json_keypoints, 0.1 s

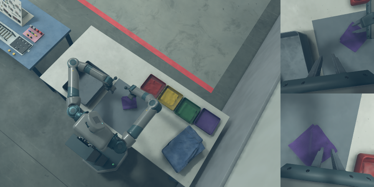R 575 2 815, 0 0 -100, 100 -2 0, 31. L 463 200 947, 0 0 -100, -3 -100 0, 40. Base. Camera -34 -400 2976, 30 16 -94, 58 -81 5
{"right": {"points": [574.5, 2.0, 935.0, 549.2, 2.4, 814.9, 600.1, 1.3, 815.0]}, "left": {"points": [462.6, 199.8, 1067.0, 461.8, 169.5, 947.1, 463.4, 229.5, 947.0]}, "base": [0.0, 0.0, 0.000]}

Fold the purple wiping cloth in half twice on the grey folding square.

{"right": {"points": [577.4, 2.5, 933.0, 550.7, 2.8, 813.0, 604.5, 1.6, 813.1]}, "left": {"points": [462.7, 199.7, 1067.0, 461.9, 169.5, 947.1, 463.5, 229.5, 946.9]}, "base": [0.0, -0.1, 0.000]}
